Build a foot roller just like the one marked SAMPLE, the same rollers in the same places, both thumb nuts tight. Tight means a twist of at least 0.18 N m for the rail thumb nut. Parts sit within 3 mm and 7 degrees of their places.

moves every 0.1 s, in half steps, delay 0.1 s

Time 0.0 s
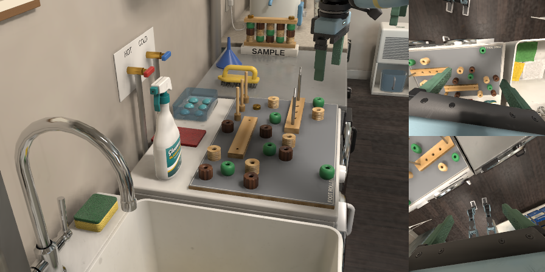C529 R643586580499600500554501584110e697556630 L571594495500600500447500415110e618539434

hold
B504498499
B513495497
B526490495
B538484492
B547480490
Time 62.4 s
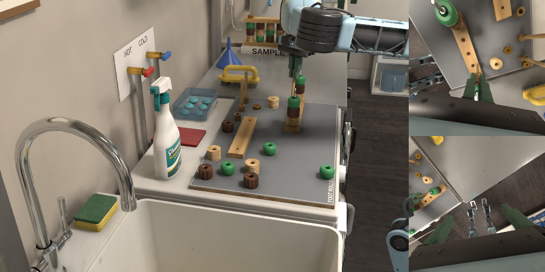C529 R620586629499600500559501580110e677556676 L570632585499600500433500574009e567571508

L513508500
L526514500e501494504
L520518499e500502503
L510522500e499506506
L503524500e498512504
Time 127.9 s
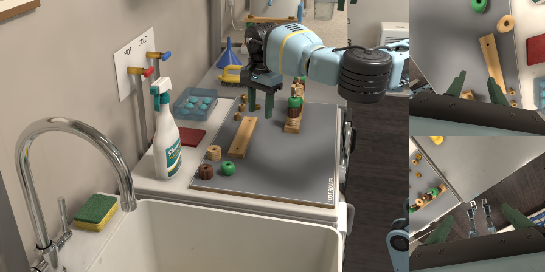C529 R620586629499600500559501580110e677555676 L535637524501600500432501574050e582584463

L441536417
L441538417
L443536423e498500501
L448532429
L461522449
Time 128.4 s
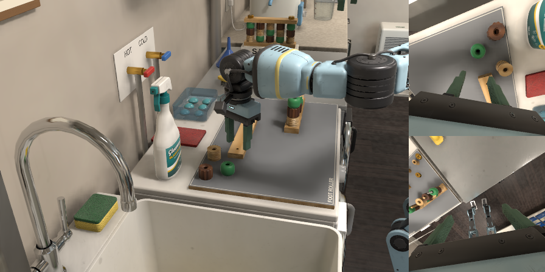C529 R620586629499600500559501580110e677556676 L517648499501600500432501574050e583585461

L475516466
L487506484
hold
hold
L500500500
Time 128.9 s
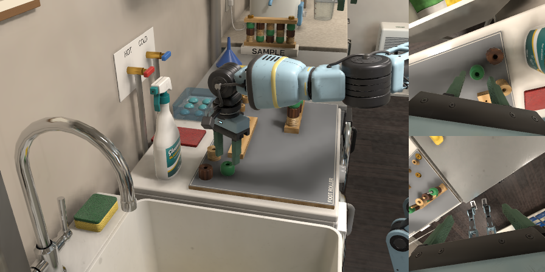C529 R620586629499600500559501580110e677555676 L512651492501600499433501574050e582586462

hold
L500508500
L500520503
L501526504
L501526502
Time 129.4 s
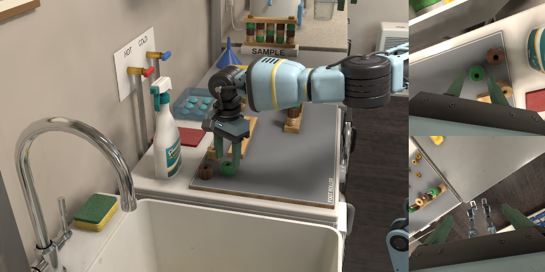C529 R620586629499600500559501580110e677555676 L512654493501600499432501574050e582587462

L500520500
L500514500
L500508500
hold
L500500500
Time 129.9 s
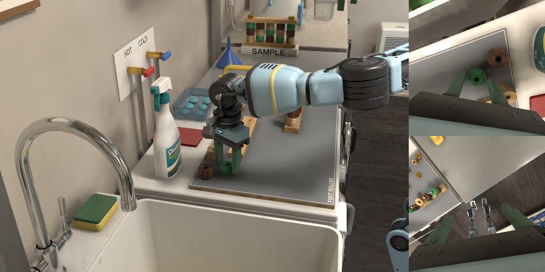C529 R620586629499600500559501580110e677555676 L513658493501600499432501574050e582588463

L500500500500500500479
hold
hold
hold
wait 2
L505480506
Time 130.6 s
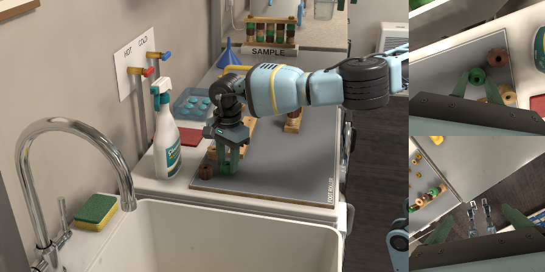C529 R620586629499600500559501580110e677555676 L513658493501600499432501574037e582588463

L514460514
L532448536
L551446557
L562448568
L565454571
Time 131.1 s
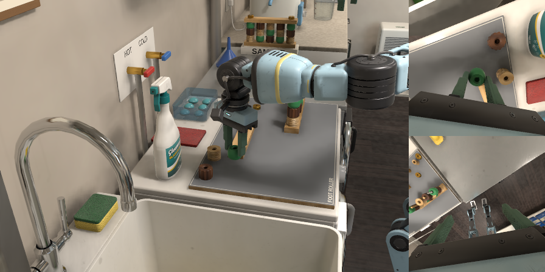C529 R620586629499600500559501580110e677555676 L521646502500600499432500574037e585585459

L565456571
L566456572
L568456574e490488510
L568456574e487484516
L568454574
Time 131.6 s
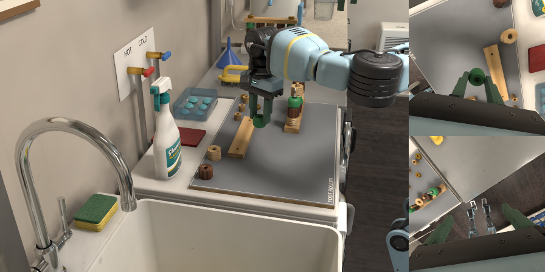C529 R620586629499600500559501580110e677556676 L539633522500600499432500574037e584582460

L568456574
L568458574
L568460574
L569466576
L570474577e470480555
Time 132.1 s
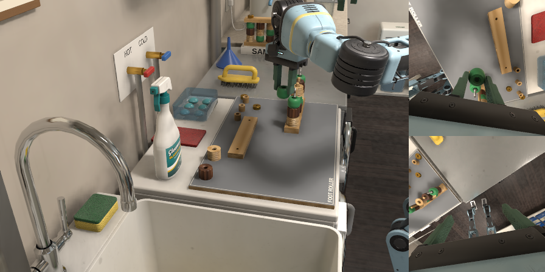C529 R620586629499600500559501580110e677555676 L558622542500600499432500574037e577579470

L565494571e473484555
L557512564e476494553
L542524546
L522526524
L509518508
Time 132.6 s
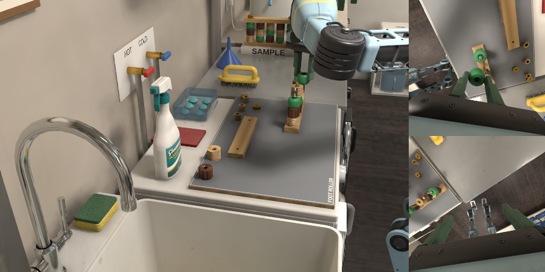C529 R620586629499600500559501580110e677556676 L573623558500600499432501574037e572578482

hold
hold
hold
L485504510
L471510518
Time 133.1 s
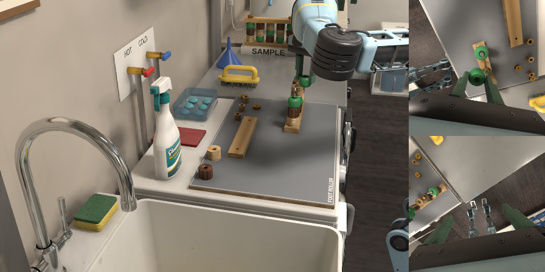C529 R620586629499600500559501580110e677556676 L572625560500600499432500574037e571578483

L474516519
L482522512
L489528506
L498538501
L500558500
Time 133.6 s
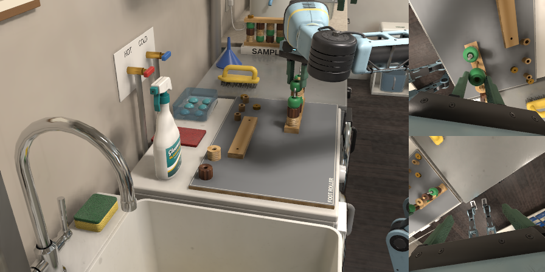C529 R620586629499600500559501580110e677556676 L568632563500600499432501574037e570581486

L500574500e500522497
L500578500e500522500
L500570500
L500552500
L500532500
